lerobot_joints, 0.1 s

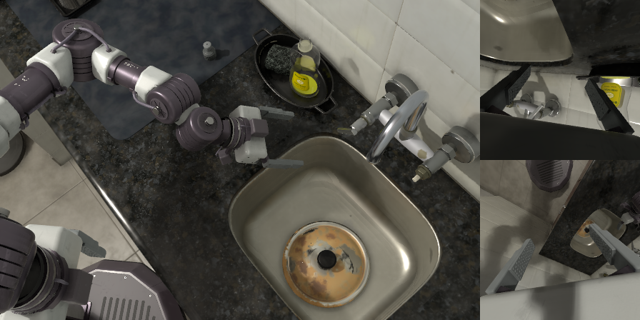R joints 152 -1 -103 86 -84 63 173, 376 35 1313, 0 0 -100, 0 100 0, 104. L joints 26 65 -37 107 -29 -51 93, 596 441 921, 76 23 -60, -24 97 6, 104. Torso joints 749. Camera 643 -18 1935, -14 37 -92, 99 11 -11
{"right_j1.pos": 152.1, "right_j2.pos": -0.8, "right_j3.pos": -102.7, "right_j4.pos": 85.7, "right_j5.pos": -83.8, "right_j6.pos": 62.8, "right_j7.pos": 172.5, "right_grip.pos": 100, "left_j1.pos": 26.2, "left_j2.pos": 65.1, "left_j3.pos": -36.9, "left_j4.pos": 107.3, "left_j5.pos": -29.1, "left_j6.pos": -50.8, "left_j7.pos": 93.2, "left_grip.pos": 100, "t1.pos": 748.5}

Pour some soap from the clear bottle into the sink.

{"right_j1.pos": 152.1, "right_j2.pos": -0.8, "right_j3.pos": -102.8, "right_j4.pos": 85.6, "right_j5.pos": -83.8, "right_j6.pos": 62.8, "right_j7.pos": 172.5, "right_grip.pos": 100, "left_j1.pos": 16.5, "left_j2.pos": 73.0, "left_j3.pos": -36.9, "left_j4.pos": 110.7, "left_j5.pos": -8.8, "left_j6.pos": -54.1, "left_j7.pos": 90.7, "left_grip.pos": 100, "t1.pos": 748.6}
